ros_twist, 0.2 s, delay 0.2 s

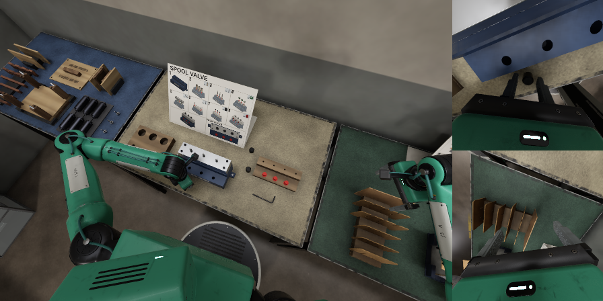R 502 -517 233, 0 0 -100, 92 39 0, 110. L 367 191 25, 0 0 -100, -59 -81 0, 40. Base. Camera 209 -113 942, 36 18 -92, 31 -95 -7

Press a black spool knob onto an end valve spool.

right_twist: {linear: {x: 0.000, y: 0.000, z: 0.000}, angular: {x: 0.00, y: 0.00, z: 0.00}}
right_gripper: {position: 0.110}
left_twist: {linear: {x: -0.001, y: 0.000, z: -0.003}, angular: {x: 0.00, y: 0.00, z: 0.00}}
left_gripper: {position: 0.040}
cmd_vel: {linear: {x: 0.000, y: 0.000}, angular: {z: 0.00}}
